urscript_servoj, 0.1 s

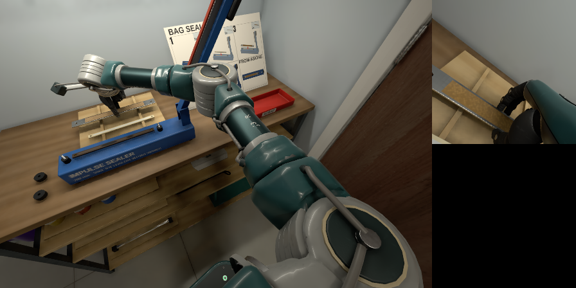R joints 89 20 -91 60 -122 65 -123, 758 -76 50, 2 0 -100, 99 -17 2, 28, tips 15 25 124, 24 68 125, 7 68 125, -10 42 56, -22 42 51. Torso joints 518. Base. Camera 116 -50 476, 51 -40 -77, -62 -79 0
servoj([1.5524, 0.3468, -1.5807, 1.0436, -2.1231, 1.1353, -2.1416])
rq_move(181)
set_thumb([0.015, 0.025, 0.124])
set_index([0.024, 0.068, 0.125])
set_middle([0.007, 0.068, 0.125])
set_ring([-0.010, 0.042, 0.056])
set_little([-0.022, 0.042, 0.051])
set_torso([0.518])
set_base([0.000, 0.000, 0.0000])

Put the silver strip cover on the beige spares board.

servoj([1.5416, 0.3464, -1.5872, 1.0444, -2.1370, 1.1211, -2.1282])
rq_move(221)
set_thumb([0.016, 0.035, 0.121])
set_index([0.023, 0.063, 0.124])
set_middle([0.006, 0.062, 0.123])
set_ring([-0.011, 0.042, 0.057])
set_little([-0.021, 0.042, 0.051])
